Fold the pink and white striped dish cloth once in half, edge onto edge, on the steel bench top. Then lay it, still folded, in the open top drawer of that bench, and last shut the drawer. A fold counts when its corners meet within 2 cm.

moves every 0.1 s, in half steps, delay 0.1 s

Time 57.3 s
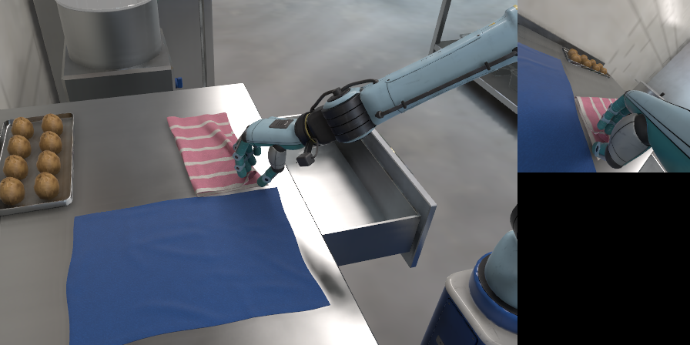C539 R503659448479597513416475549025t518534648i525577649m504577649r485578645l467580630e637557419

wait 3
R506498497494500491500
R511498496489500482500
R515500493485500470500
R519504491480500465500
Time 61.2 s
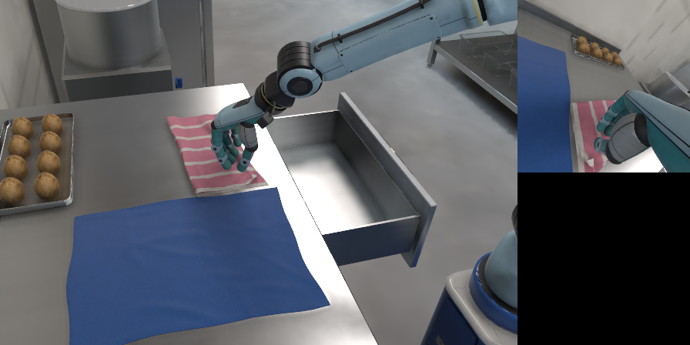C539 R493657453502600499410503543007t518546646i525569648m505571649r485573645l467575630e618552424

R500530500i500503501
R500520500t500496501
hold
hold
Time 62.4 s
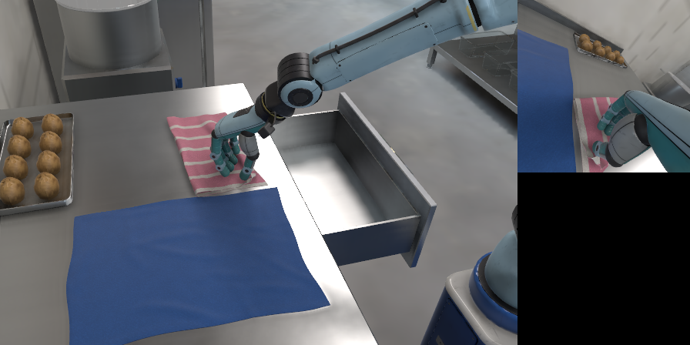C539 R493661453502600499409502542021t518536648i525575648m504575649r485575645l467578630e616552424

R508502497t500493500i500508501m500507501r500504500l500504500
R510502496t500497500i500506500m500505500r500502500
R508502497t500496500i500508500m500508500r500505500l500505500
R508502497t500499500m500505500r500503500l500503500
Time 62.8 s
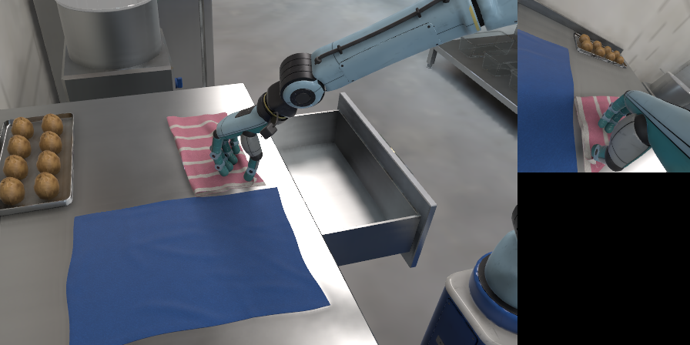C539 R494661453501600499409501542033t517531648i525582649m505581649r485579645l467582630e617552424

R508502497t500496500i500507500m500507500r500505500l500505500
R510502496
R510502496t500494500i501507500m500507500r500505500l500505500
R510502496t500496500i501505500
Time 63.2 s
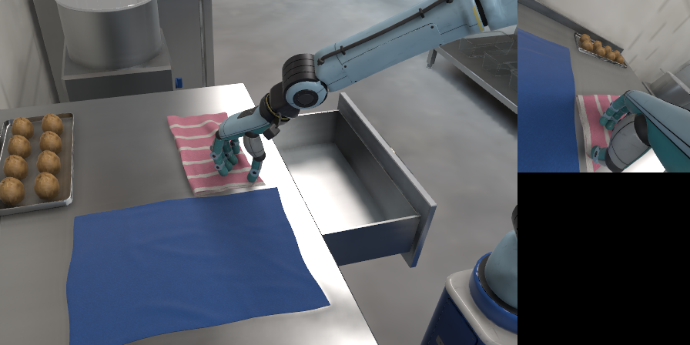C539 R495661452501600499409501542042t517528648i525588649m505587649r485585645l467587630e618552424

R508502497t501493500i501506500m500507500r500505500l500505499
R508502497t501493500
R508502497t501491501i500505501m499505501r500504500l500504500
R508502497i500503501
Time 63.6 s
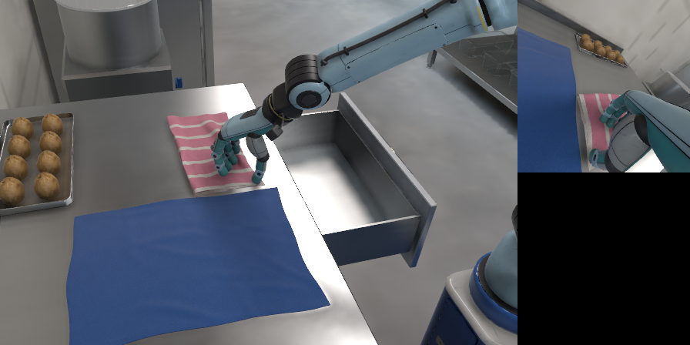C539 R497661452501600499409501542054t518522648i526594649m505594648r485590645l467592630e619552424

R508502497503502504500t500499500m500503500r500501500l500501500
R506504497503500508500t500510499i499496500m500499500r500498500l500498500
R506504497503500508500t501519497i499491499m500495499
Rt501527495i499486498m500492499
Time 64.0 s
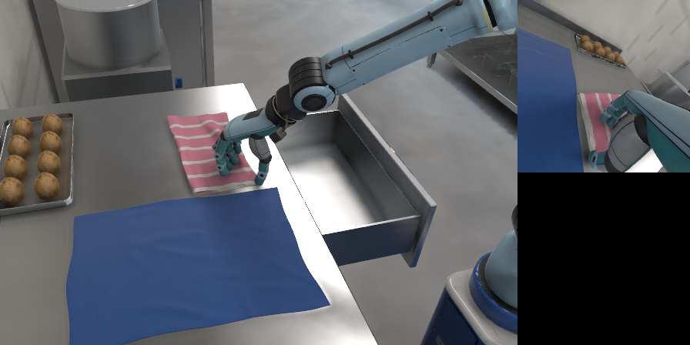C539 R497661451499600501409499542054t518523648i525594650m505595649r485590645l467593630e620551423

Rt501522495i500488498m500492499r500498500l500498500
Rt500509499i500493499r500496500l500495500
Rt500498501i500498500m500496500r500494500l500493500
Rt499493503r500494500l500494500
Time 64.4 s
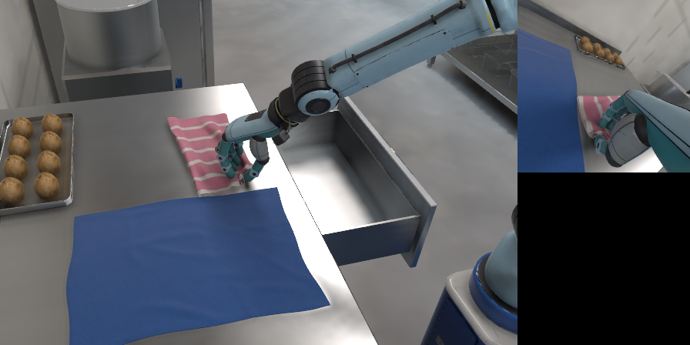C539 R498661451498600501409497542021t519545644i525581648m505587648r485587645l467589630e621551423

Rt499493503i500501501m500498501r500495500l500496500
Rt499494502i500501501l500497500
Rr500497500
Rt500496501m500499500l501497500
Rr500498500
